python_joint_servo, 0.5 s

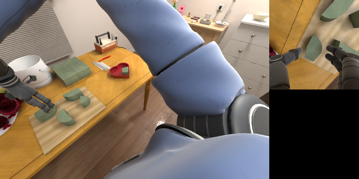R joints 120 0 -119 101 -57 24 -26, 674 173 855, 0 -1 -100, -80 -60 0, 77, tips 0 -51 177, 15 49 178, -15 49 178. Torso joints 530. Camera 119 -49 1343, 53 -40 -75, -60 -80 0
arm.servo_j([2.102, 0.004, -2.069, 1.765, -0.996, 0.424, -0.460])
arm.gripper.move(0.077)
arm.move_thumb(0.000, -0.051, 0.177)
arm.move_index(0.015, 0.049, 0.178)
arm.move_middle(-0.015, 0.049, 0.178)
torso.move(0.530)

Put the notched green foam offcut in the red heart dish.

arm.servo_j([2.074, 0.002, -2.080, 1.763, -0.987, 0.400, -0.461])
arm.gripper.move(0.078)
arm.move_middle(-0.015, 0.050, 0.178)
